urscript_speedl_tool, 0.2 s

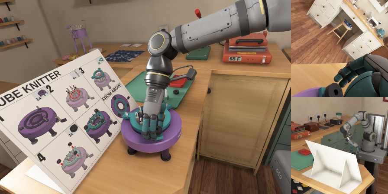R -3 303 325, 0 100 0, -46 0 -89, 36, tips 13 15 105, 17 63 106, 4 63 105. Base. Camera 425, -6 52 85, 99 11 0

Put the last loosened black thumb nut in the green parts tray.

speedl(in_tool([0.000, 0.005, 0.003, 0.01, 0.01, 2.00]), a=5)
rq_move(141)
set_thumb([0.000, 0.000, 0.000])
set_index([0.000, 0.000, 0.000])
set_middle([0.000, 0.000, 0.000])
set_base([0.000, 0.000, 0.00])
